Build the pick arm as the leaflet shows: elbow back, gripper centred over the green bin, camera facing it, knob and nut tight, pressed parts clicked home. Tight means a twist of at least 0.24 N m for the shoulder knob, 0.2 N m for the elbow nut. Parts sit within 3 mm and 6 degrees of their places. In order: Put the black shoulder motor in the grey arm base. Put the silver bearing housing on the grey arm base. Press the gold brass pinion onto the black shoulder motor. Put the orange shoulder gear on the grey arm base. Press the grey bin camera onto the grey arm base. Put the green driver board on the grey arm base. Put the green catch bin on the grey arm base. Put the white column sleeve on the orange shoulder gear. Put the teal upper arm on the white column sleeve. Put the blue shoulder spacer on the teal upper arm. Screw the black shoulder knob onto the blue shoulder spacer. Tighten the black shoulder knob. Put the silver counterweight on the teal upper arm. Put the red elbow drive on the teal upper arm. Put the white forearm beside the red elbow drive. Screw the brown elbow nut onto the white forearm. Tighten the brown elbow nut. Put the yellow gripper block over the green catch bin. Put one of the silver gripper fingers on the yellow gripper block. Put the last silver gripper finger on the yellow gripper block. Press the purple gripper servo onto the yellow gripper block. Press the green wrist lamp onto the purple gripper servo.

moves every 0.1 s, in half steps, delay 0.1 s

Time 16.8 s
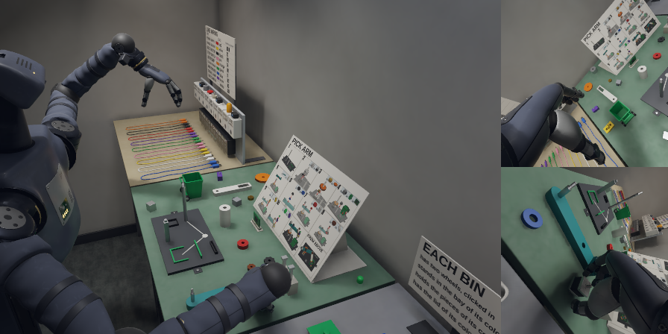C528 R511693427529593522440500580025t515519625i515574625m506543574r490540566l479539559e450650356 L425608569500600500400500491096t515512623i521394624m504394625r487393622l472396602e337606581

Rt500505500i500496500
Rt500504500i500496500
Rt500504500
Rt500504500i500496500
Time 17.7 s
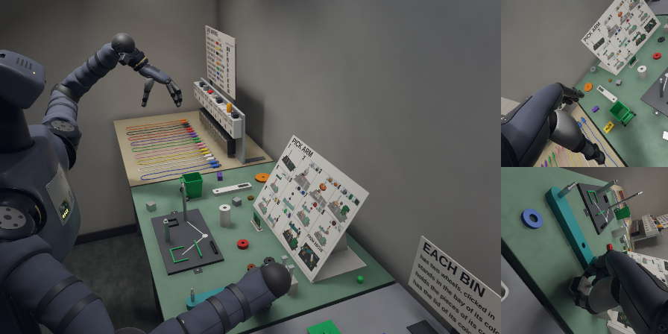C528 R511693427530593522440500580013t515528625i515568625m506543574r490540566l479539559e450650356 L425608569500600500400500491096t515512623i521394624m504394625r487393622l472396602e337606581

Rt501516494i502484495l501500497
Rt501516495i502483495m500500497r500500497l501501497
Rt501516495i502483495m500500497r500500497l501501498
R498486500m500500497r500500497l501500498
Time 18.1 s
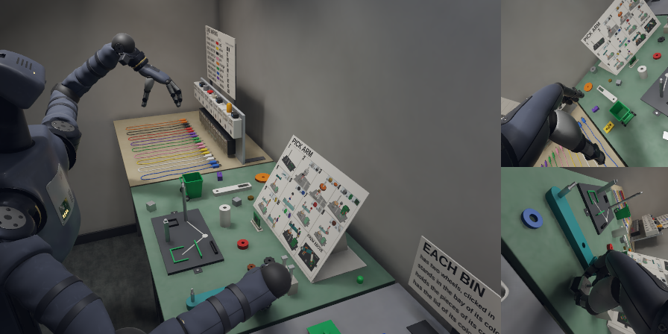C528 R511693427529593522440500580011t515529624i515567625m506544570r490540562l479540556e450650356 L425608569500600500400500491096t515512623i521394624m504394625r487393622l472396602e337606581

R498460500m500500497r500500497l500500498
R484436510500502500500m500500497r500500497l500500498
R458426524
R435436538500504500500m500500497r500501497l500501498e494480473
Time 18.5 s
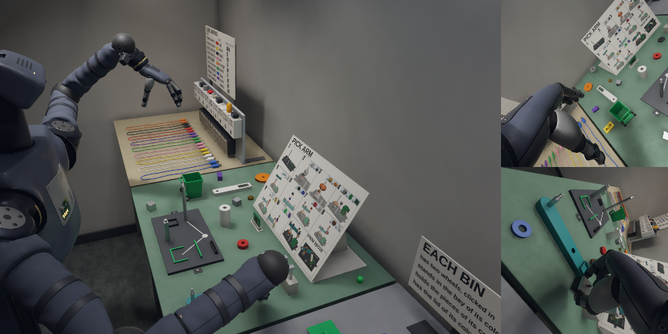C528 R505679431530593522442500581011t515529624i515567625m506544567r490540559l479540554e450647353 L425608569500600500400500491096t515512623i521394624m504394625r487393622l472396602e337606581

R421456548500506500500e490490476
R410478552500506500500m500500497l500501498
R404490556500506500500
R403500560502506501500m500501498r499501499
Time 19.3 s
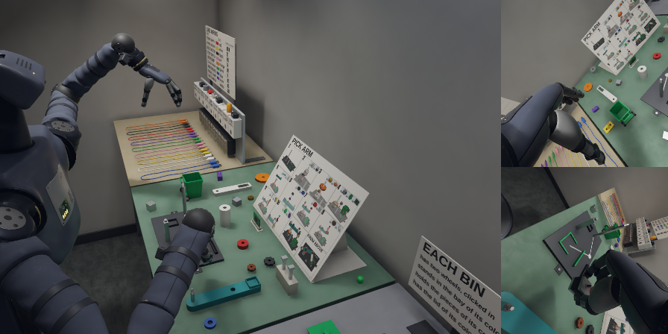C528 R468676456532593518449500586012t515529624i515567625m506545563r490542556l478541551e449650355 L425608569500600500400500491096t515512623i521394624m504394625r487393622l472396602e337606581

R424504586502508500500
R429504589502508500500
R435500591500506502500
R444496593500506502500
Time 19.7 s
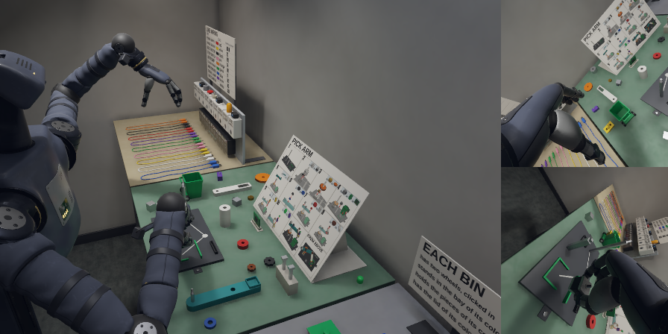C528 R451676478532593517454500589012t515529624i515567625m506545563r490543556l478541551e454655373 L425608569500600500400500491096t515512623i521394624m504394625r487393622l472396602e337606581

R450496594500506500500
R453500595500506500500
R453502597502506500500
R455512597502506500500
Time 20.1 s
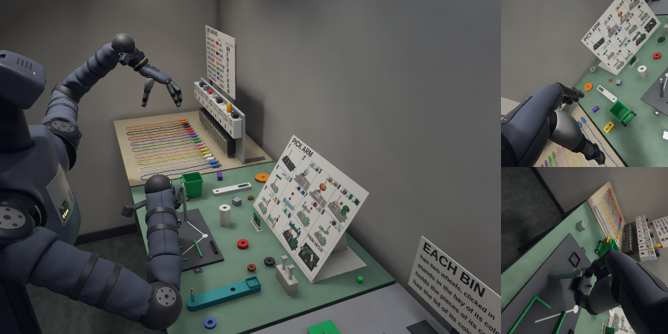C528 R441677500533593515459500591012t515529624i515567625m506545563r490543556l478541551e455658396 L425608569500600500400500491096t515512623i521394624m504394625r487393622l472396602e337606581

R461524594502506500500
R470536573
R482542543500502500500
R494536518
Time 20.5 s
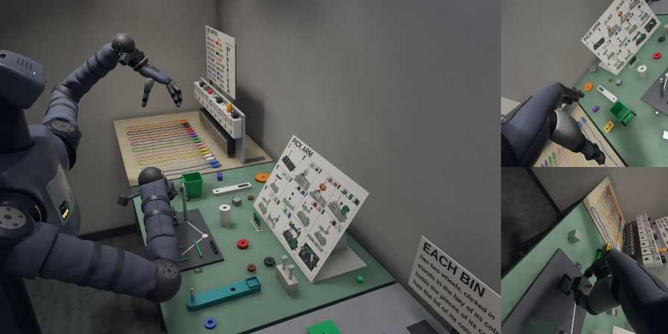C528 R436684513533593514461500592012t515529624i515567625m506545563r490543556l478541551e451661412 L425608569500600500400500491096t515512623i521394624m504394625r487393622l472396602e337606581

hold
R500504498502500500500
hold
hold
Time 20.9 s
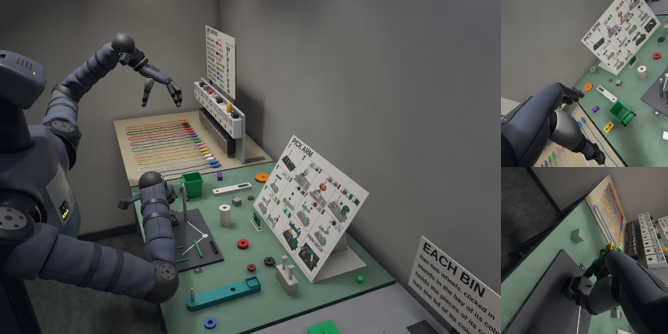C528 R436686514534593514462500592012t515529624i515567625m506545563r490543556l478541551e450662412 L425608569500600500400500491096t515512623i521394624m504394625r487393622l472396602e337606581

R502500500
R504504499
R506508499
R506508499502498501500
R506506499
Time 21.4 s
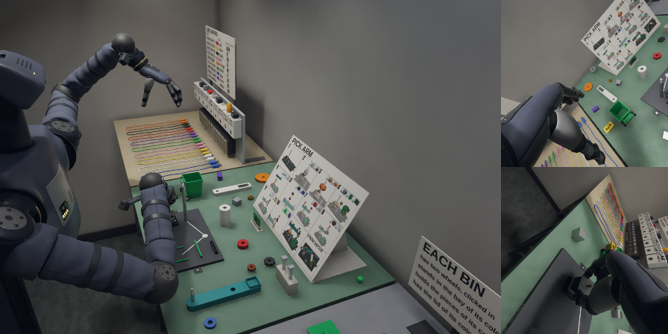C528 R436687514534593515461499592012t515529624i515567625m506545563r490543556l478541551e450662411 L425608569500600500400500491096t515512623i521394624m504394625r487393622l472396602e337606581

R504508499
R500508500
R500508500
R500508500
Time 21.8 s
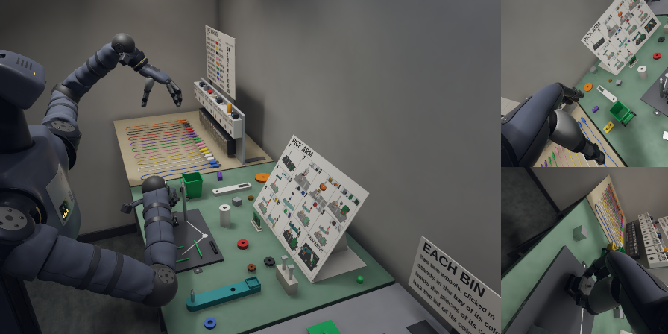C528 R437689514533593516461498592012t515529624i515567625m506545563r490543556l478541551e450663410 L425608569500600500400500491096t515512623i521394624m504394625r487393622l472396602e337606581

R500510498
hold
R501502498
R501500498
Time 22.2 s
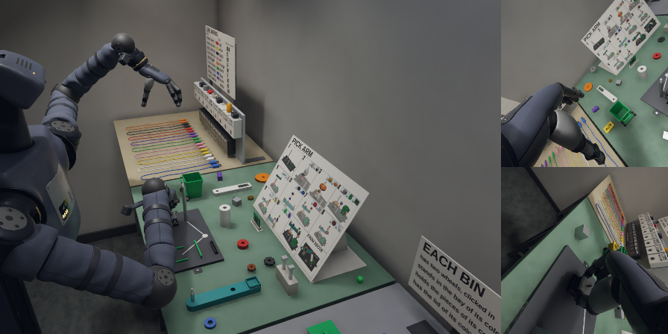C528 R437690514533593516461498592012t515530624i515567625m506545563r490543556l478541551e449664410 L425608569500600500400500491096t515512623i521394624m504394625r487393622l472396602e337606581

hold
hold
R501488498
R501478496
R501480498
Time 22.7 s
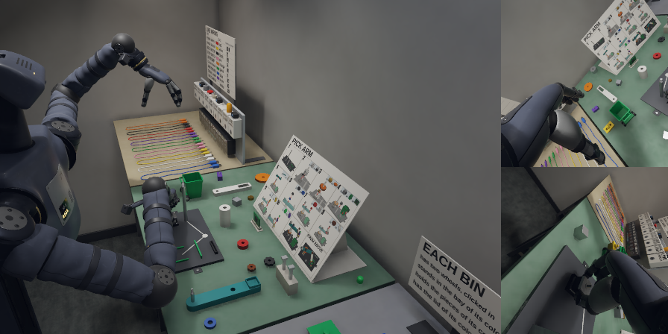C528 R437688513533593516461498592012t515530624i515567625m506545563r490543556l478541551e450663410 L425608569500600500400500491096t515512623i521394624m504394625r487393622l472396602e337606581

hold
R498498500
hold
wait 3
R501502504503498503500
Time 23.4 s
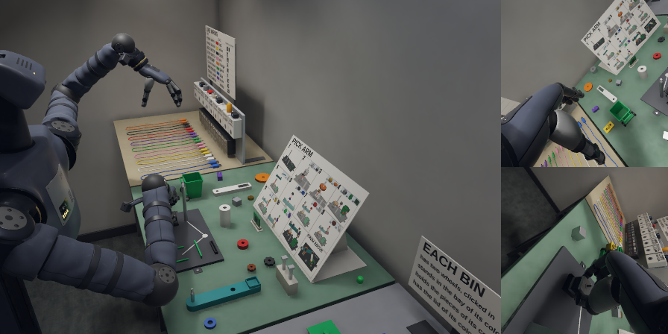C528 R437687513533593516461498592012t515530624i515567625m506545563r490543556l478541551e450662410 L425608569500600500400500491096t515512623i521394624m504394625r487393622l472396602e337606581

R499506506
R500510502502498501500
R500512500
R500512500
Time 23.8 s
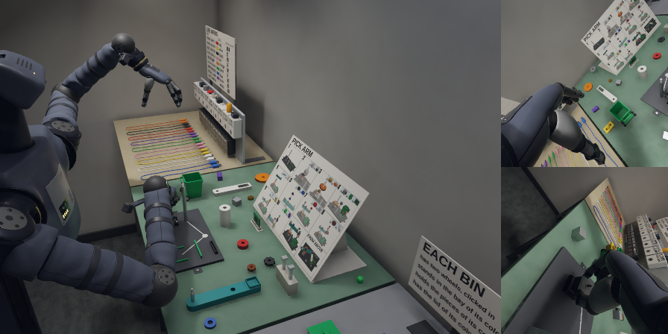C528 R437689514531593518459496591012t515529624i515567625m506545563r490543556l478541551e450664409 L425608569500600500400500491096t515512623i521394624m504394625r487393622l472396602e337606581

R500500500
hold
hold
hold
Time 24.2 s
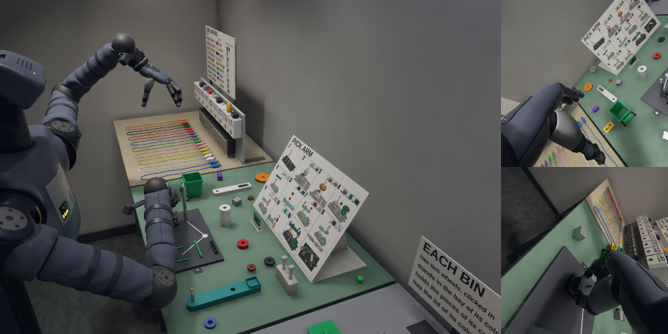C528 R437689514531593518459496591012t515529624i515566625m506545563r490543556l478541551e450664409 L425608569500600500400500491096t515512623i521394624m504394625r487393622l472396602e337606581

hold
hold
R500496500
R500494500
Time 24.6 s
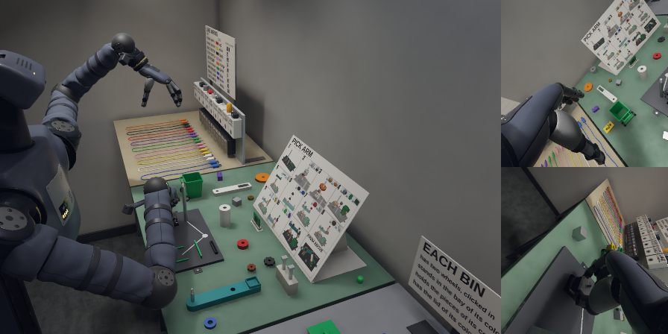C528 R437689514531593518459496591012t515529624i515566625m506545563r490543556l478541551e450663409 L425608569500600500400500491096t515512623i521394624m504394625r487393622l472396602e337606581

hold
hold
hold
R500492500
R500488498
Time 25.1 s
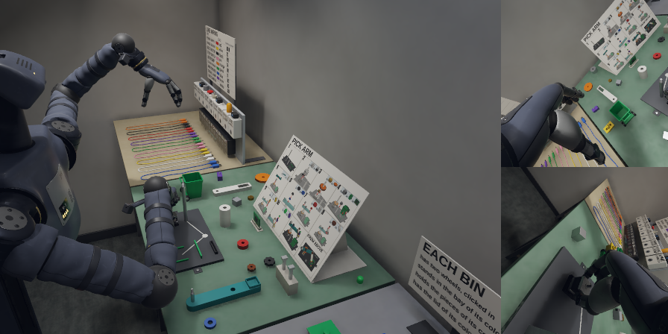C528 R437688514531593518459496591012t515529624i515567625m506545563r490543556l478541551e450663410 L425608569500600500400500491096t515512623i521394624m504394625r487393622l472396602e337606581

R498490499
R500496500
hold
hold
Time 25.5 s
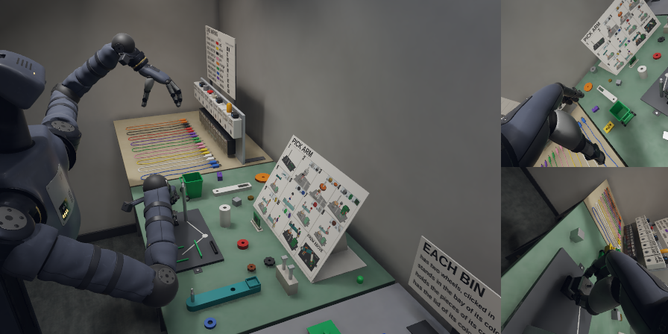C528 R437687514531593518459496591012t515529624i515567625m506545563r490543556l478541551e450663410 L425608569500600500400500491096t515512623i521394624m504394625r487393622l472396602e337606581

hold
R500504498498502499500
R497508497495502497500
R498510499
R500512500
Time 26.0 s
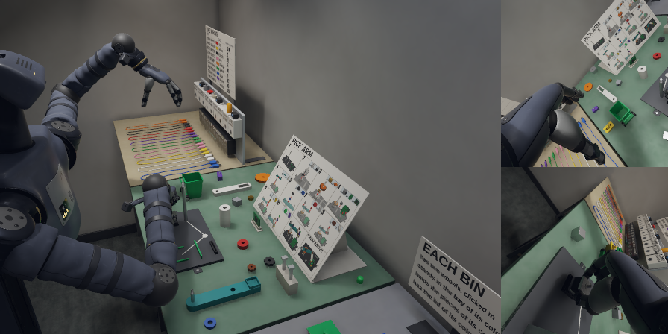C528 R437688514533593516460499592012t515529624i515567625m506545563r490543556l478541551e450663410 L425608569500600500400500491096t515512623i521394624m504394625r487393622l472396602e337606581

R500512500
R498510499
R498508499
R500508498
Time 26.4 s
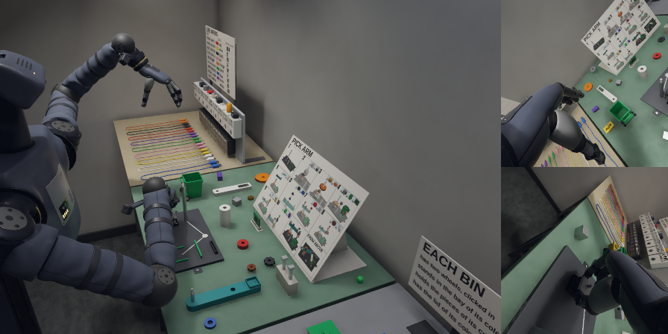C528 R437690514533593516460498592012t515529624i515567625m506545563r490543556l478541551e449664410 L425608569500600500400500491096t515512623i521394624m504394625r487393622l472396602e337606581

R500506500
R500498500
hold
hold
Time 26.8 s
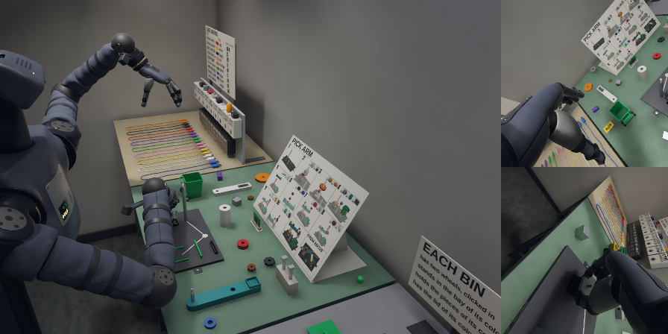C528 R437690514533593516460499592012t515529624i515567625m506545563r490543556l478541551e449664410 L425608569500600500400500491096t515512623i521394624m504394625r487393622l472396602e337606581

hold
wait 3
Li499500500m500513500r500505501
Li496500500m500539491r500528499l501515506
Li495500500m501557468r501560478l505546502
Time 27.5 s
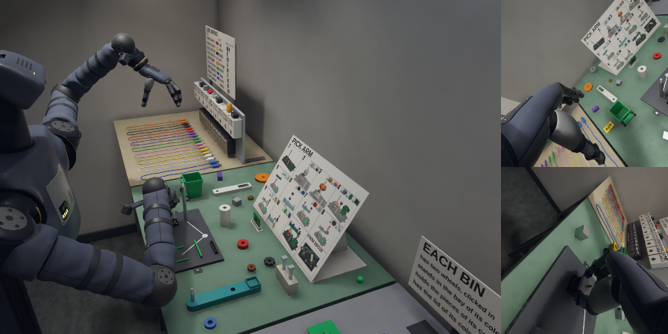C528 R437690514533593516460499592012t515529624i515567625m506545563r490543556l478541551e449664410 L425608569500600500400500491089t515512623i519395624m504421622r487411622l472404606e337606581

Li495500500m502547453r502559452l507563478
Lm502524459r504535447l506548454
Ll503521458
Lr500500488l501502479
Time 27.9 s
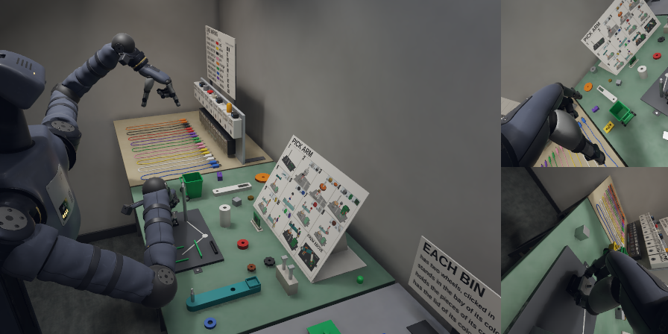C528 R437690514533593516460499592012t515529624i515567625m506545563r490543556l478541551e449664410 L425608569500600500400500491071t515512623i515395624m506456576r490460569l479462567e337606581

Ll500498494
Lr500500499l500499497
Ll500499497
hold
Ll501500499
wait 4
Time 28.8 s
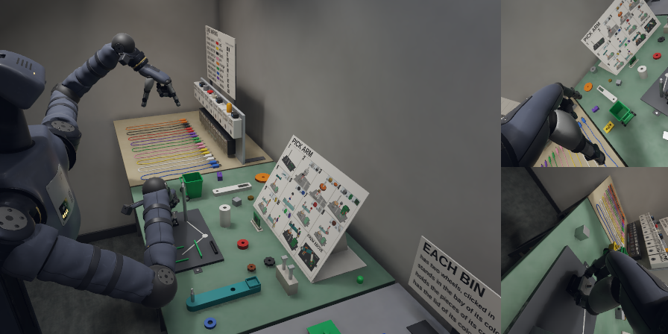C528 R437690514533593516460499592014t515528624i515568625m506545563r490543556l478541551e449664410 L425608569500600500400500491071t515512623i515395624m506457575r490460566l479461560e337606581

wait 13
Rt501512497i502487496
Rt500504499i500496499
Rt500499500i500501500
Rt500498500i500502500
Rt500497500i500503500
Rt500496500i500504500
Rt500494500i500505500m500499505r500498503l500499502
Ri500503500m500498507l500498505
Rm500498507r500498507l500499504
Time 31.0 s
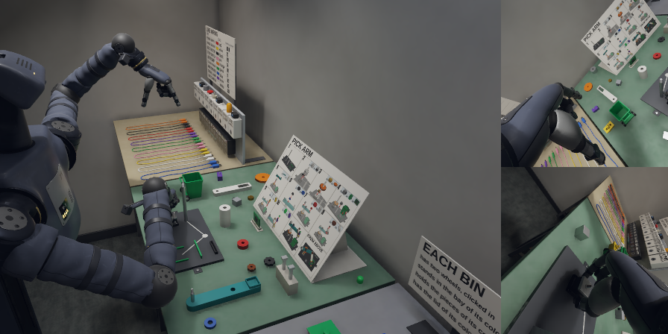C528 R437690514533593516460499592022t514522624i515573625m506544567r490542558l478540553e449664410 L425608569500600500400500491071t515512623i515395624m506457575r490460566l479461560e337606581

Rm500500506r500500504
R500494500m500500505r500500503l501500502
R500472500m500500502r500500502
R500446498m500500502r500500502
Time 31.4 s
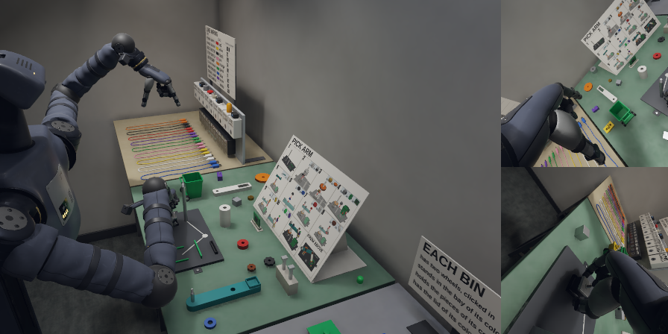C528 R437689514533593516460499592023t514521624i515574625m506543573r490541562l478540556e450662411 L425608569500600500400500491071t515512623i515395624m506457575r490460566l479461560e337606581

R500420498r500500502l500500502
R501404494500504500500r500500502e536430514
R508406471501512504500e539430493
R519416442501520506500r500499501l500500501
